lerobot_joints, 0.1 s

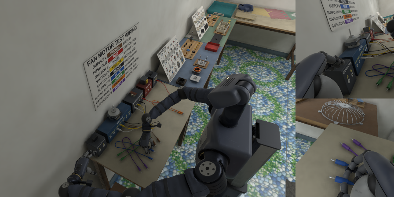R joints 54 32 -84 88 -78 54 146, 399 -23 9, -42 7 -91, 16 99 0, 1, tips 17 35 106, 19 56 108, 7 45 63, -10 43 56, -22 41 52. L joints 64 32 -56 28 132 -85 -75, 638 242 153, -16 -58 -80, -44 76 -47, 96, tips 15 12 123, 21 -106 124, 4 -106 125, -13 -107 122, -28 -104 102. Torso joints 733. Camera 188 613 1166, 25 -67 -70, -93 -37 1
{"right_j1.pos": 53.8, "right_j2.pos": 32.4, "right_j3.pos": -83.8, "right_j4.pos": 88.1, "right_j5.pos": -77.8, "right_j6.pos": 54.2, "right_j7.pos": 146.3, "right_grip.pos": 1, "right_thumb_x.pos": 17.3, "right_thumb_y.pos": 34.5, "right_thumb_z.pos": 105.8, "right_index_x.pos": 19.3, "right_index_y.pos": 56.1, "right_index_z.pos": 107.9, "right_middle_x.pos": 6.5, "right_middle_y.pos": 45.3, "right_middle_z.pos": 62.6, "right_ring_x.pos": -10.0, "right_ring_y.pos": 42.5, "right_ring_z.pos": 56.4, "right_little_x.pos": -21.7, "right_little_y.pos": 41.3, "right_little_z.pos": 51.5, "left_j1.pos": 64.3, "left_j2.pos": 31.5, "left_j3.pos": -56.1, "left_j4.pos": 28.4, "left_j5.pos": 132.2, "left_j6.pos": -85.0, "left_j7.pos": -75.1, "left_grip.pos": 100, "left_thumb_x.pos": 15.0, "left_thumb_y.pos": 12.0, "left_thumb_z.pos": 123.1, "left_index_x.pos": 21.1, "left_index_y.pos": -105.7, "left_index_z.pos": 124.2, "left_middle_x.pos": 4.0, "left_middle_y.pos": -106.2, "left_middle_z.pos": 125.3, "left_ring_x.pos": -12.5, "left_ring_y.pos": -106.9, "left_ring_z.pos": 121.5, "left_little_x.pos": -28.1, "left_little_y.pos": -104.4, "left_little_z.pos": 102.2, "t1.pos": 733.0}

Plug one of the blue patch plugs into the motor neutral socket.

{"right_j1.pos": 53.9, "right_j2.pos": 32.4, "right_j3.pos": -83.8, "right_j4.pos": 88.2, "right_j5.pos": -77.7, "right_j6.pos": 54.3, "right_j7.pos": 146.4, "right_grip.pos": 0, "right_thumb_x.pos": 17.2, "right_thumb_y.pos": 38.2, "right_thumb_z.pos": 103.9, "right_index_x.pos": 20.0, "right_index_y.pos": 50.8, "right_index_z.pos": 105.2, "right_middle_x.pos": 6.5, "right_middle_y.pos": 44.8, "right_middle_z.pos": 63.0, "right_ring_x.pos": -10.1, "right_ring_y.pos": 42.0, "right_ring_z.pos": 56.6, "right_little_x.pos": -21.4, "right_little_y.pos": 41.3, "right_little_z.pos": 51.6, "left_j1.pos": 64.3, "left_j2.pos": 31.5, "left_j3.pos": -56.1, "left_j4.pos": 28.5, "left_j5.pos": 132.2, "left_j6.pos": -85.0, "left_j7.pos": -75.1, "left_grip.pos": 100, "left_thumb_x.pos": 15.0, "left_thumb_y.pos": 12.0, "left_thumb_z.pos": 123.1, "left_index_x.pos": 21.1, "left_index_y.pos": -105.6, "left_index_z.pos": 124.2, "left_middle_x.pos": 4.0, "left_middle_y.pos": -106.2, "left_middle_z.pos": 125.3, "left_ring_x.pos": -12.6, "left_ring_y.pos": -106.9, "left_ring_z.pos": 121.5, "left_little_x.pos": -28.2, "left_little_y.pos": -104.3, "left_little_z.pos": 102.2, "t1.pos": 733.0}
